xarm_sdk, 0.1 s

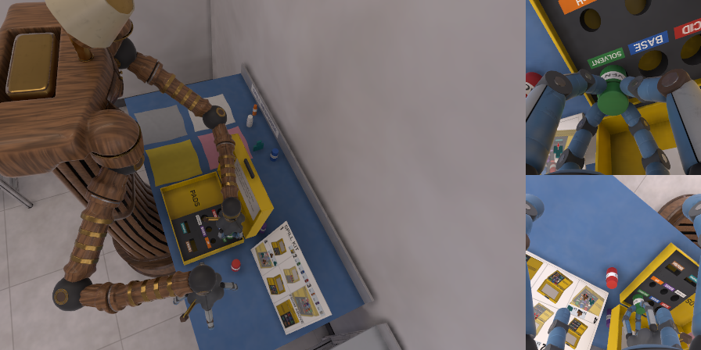R 268 -658 1139, 0 0 -100, 0 100 0, 195, tips 0 -110 179, 109 0 179, 0 109 179, -109 0 179. L 421 -356 922, 1 0 -100, -57 82 -1, 31, tips 0 25 178, 25 0 179, 0 -26 178, -26 0 179. Base. Camera 289 -859 2392, 21 46 -86, 97 -24 11
right.set_servo_cartesian([267.7, -658.2, 1139.4, 179.9, -0.1, 180.0])
right.set_gripper_position(850)
right.move_thumb(0.0, -109.6, 178.9)
right.move_index(109.4, -0.1, 179.0)
right.move_middle(0.0, 109.4, 179.0)
right.move_ring(-109.4, -0.1, 179.0)
left.set_servo_cartesian([420.7, -355.6, 922.2, -179.7, 0.2, -145.5])
left.set_gripper_position(137)
left.move_thumb(0.0, 24.9, 177.7)
left.move_index(25.2, 0.2, 178.5)
left.move_middle(0.3, -26.2, 178.5)
left.move_ring(-25.9, 0.2, 178.8)
base.move(0.0, 0.0, 0.0)

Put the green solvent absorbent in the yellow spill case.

right.set_servo_cartesian([267.7, -658.3, 1139.3, 179.9, -0.1, 180.0])
right.move_index(109.3, -0.1, 179.0)
left.set_servo_cartesian([420.1, -355.3, 913.8, -179.7, 0.2, -145.5])
left.set_gripper_position(74)
left.move_thumb(0.0, 11.4, 170.1)
left.move_index(4.2, 0.3, 167.5)
left.move_middle(-1.6, -4.2, 166.5)
left.move_ring(-2.9, -2.3, 166.8)
